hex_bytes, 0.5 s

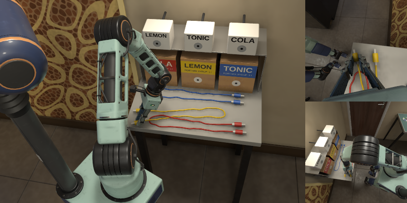R -174 1114 865, -42 91 -7, -18 0 98, 19. Base. Camera 1960, -8 75 65, 99 10 0

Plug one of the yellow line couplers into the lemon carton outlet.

8887FD6297958008E3FFF800800800
